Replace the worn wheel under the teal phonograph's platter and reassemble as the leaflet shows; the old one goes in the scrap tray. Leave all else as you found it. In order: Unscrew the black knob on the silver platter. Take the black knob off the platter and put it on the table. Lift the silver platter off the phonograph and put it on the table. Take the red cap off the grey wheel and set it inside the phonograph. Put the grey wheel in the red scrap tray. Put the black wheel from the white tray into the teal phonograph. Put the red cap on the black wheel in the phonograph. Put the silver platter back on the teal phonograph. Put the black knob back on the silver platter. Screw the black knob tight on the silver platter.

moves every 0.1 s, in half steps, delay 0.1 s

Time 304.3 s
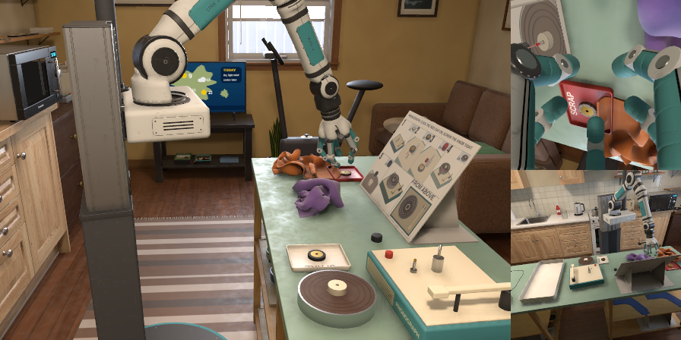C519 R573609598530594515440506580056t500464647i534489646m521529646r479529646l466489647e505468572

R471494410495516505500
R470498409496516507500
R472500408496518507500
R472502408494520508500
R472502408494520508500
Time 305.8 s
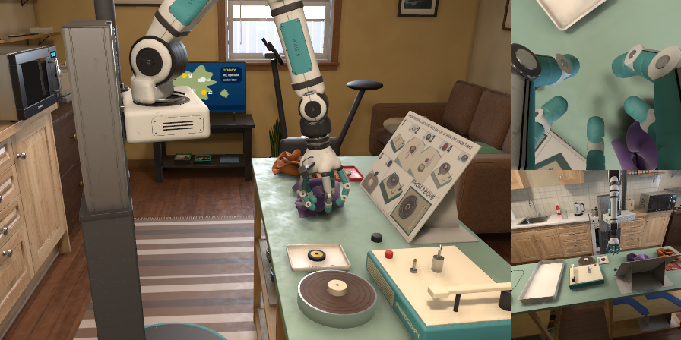C519 R548614517514599498493503600056t500464647i534489646m521529646r479529646l466489647e500459534

R476540413503524520500
R480544427502520516500
R485546444501516512500
R491542467500510506500
R496534485499506502500
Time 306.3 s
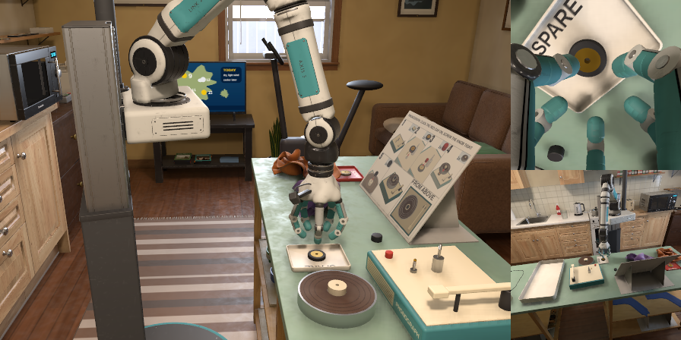C519 R541625497500600500512500599056t500464647i534489646m521529646r479529646l466489647e505468518

R499522496
R501512502
hold
hold
R504514501
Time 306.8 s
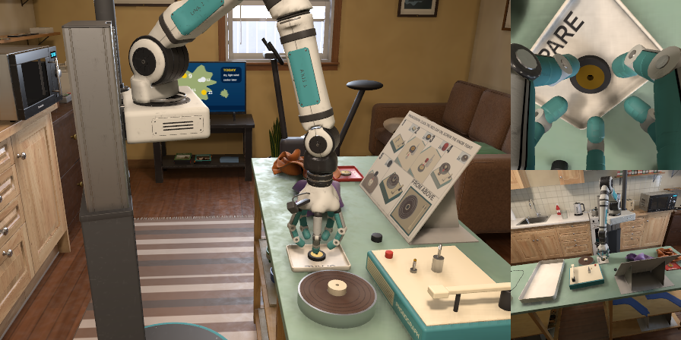C519 R541629495500600500513500599056t500464647i534489646m521529646r479529646l466489647e507472516

R505524496
R503530497
R503530497500500500500
R502526499
R502518501
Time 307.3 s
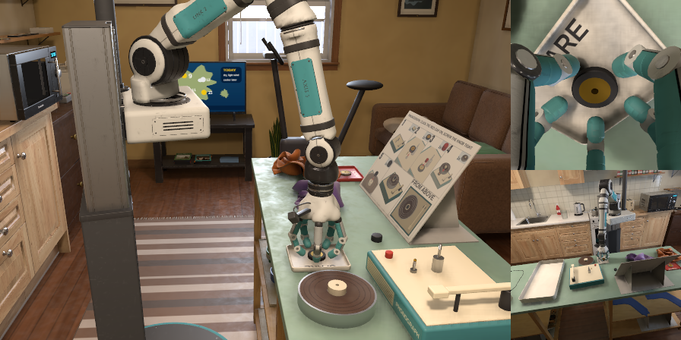C519 R541635494500600500513500599056t500464647i534489646m521529646r479529646l466489647e510476514

R501512504
hold
Rm499500500
R501506504t500501500
Rr501500500
hold
Rt500502500i499500500m499499500r501499500l501500500
R501506504500498500500t500505500i495501500m497496500r503496500l505501500
Rt500508500i492502500m495494500r504494500l508503500
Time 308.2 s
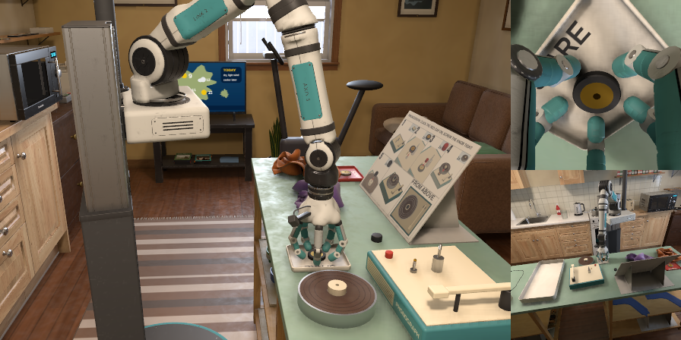C519 R541636493500600500513500599054t500466647i534489646m521529646r479529646l466489646e511478513

R499506504501498502500t500507500i490503500m494492500r506492500l510504500
R499506504501496502500i496501500m498496500r502496500l504502500
Rt500504500i496501500m499499500r503496500l505501500
R501508504500498500500t500503498i497501498m498497498r502497498l503501498
R501508504500498500500i495501498m497496498r503496498l504502498
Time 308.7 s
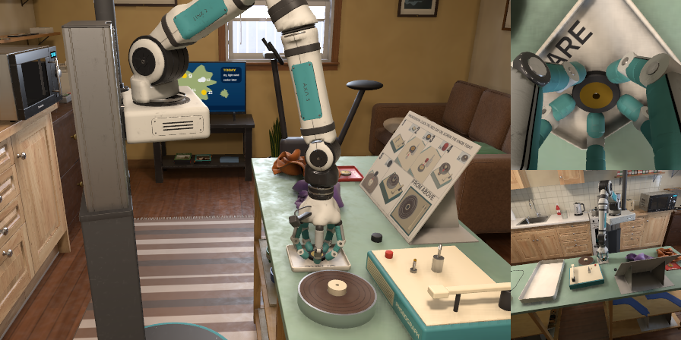C519 R541636493500600500511500599041t500472647i527491647m517524647r483523647l474491647e511478513

Rm497495498
R499502504499498502500t500503499r503497498
R499500504i496501499m498496499
R501494504
R501488504
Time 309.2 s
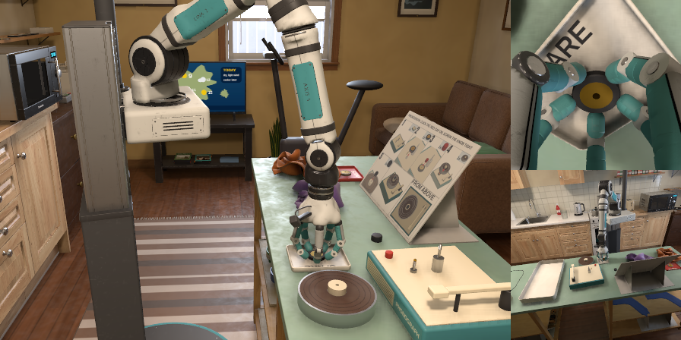C519 R541636494500600500509500600040t500472646i527491646m517523647r484523646l474492646e511478513

R503482503
R505478503500500500500
R511472495499502498500
R519470486499504496500i496502498m496497498r502497499
R535464476496504493500
